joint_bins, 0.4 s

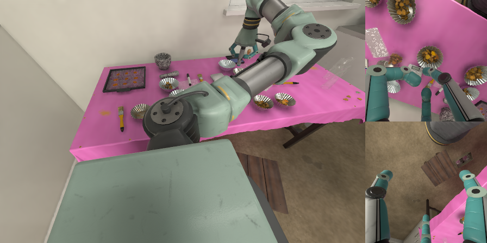R joints 113 8 -97 75 -105 114 118, 522 3 257, 0 0 -100, 0 100 0, 142, tips 0 -82 147, 71 41 147, -71 41 147. L joints 101 16 77 75 42 128 96, 418 620 226, 8 1 -100, -59 -81 -6, 10, tips 0 0 146, 16 -9 108, -17 -9 109. Torso joints 254. Camera 39 76 532, 10 60 -79, 99 -17 0

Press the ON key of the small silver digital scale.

128 128 128 128 128 128 128 255 128 128 128 128 128 128 128 128 128 110 172 143 75 176 97 88 18 128 128 128 128 128 128 128 128 128 128
